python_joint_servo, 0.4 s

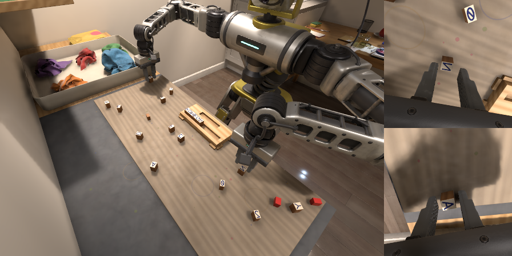R joints 90 95 -98 123 -94 84 -68, 306 -402 38, 0 0 -100, 99 12 0, 32. L joints 84 65 -85 128 88 -91 -111, 340 234 66, 0 -1 -100, 10 -99 1, 31. Torso joints 328. Base. Camera 640 348 513, -43 -53 -73, -78 62 2
right.servo_j([1.579, 1.652, -1.711, 2.148, -1.647, 1.465, -1.193])
right.gripper.move(0.032)
left.servo_j([1.474, 1.135, -1.490, 2.242, 1.539, -1.586, -1.937])
left.gripper.move(0.031)
torso.move(0.328)
base.move(0.000, 0.000, 0.000)

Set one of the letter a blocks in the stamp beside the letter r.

right.servo_j([1.575, 1.657, -1.714, 2.144, -1.642, 1.455, -1.202])
right.gripper.move(0.000)
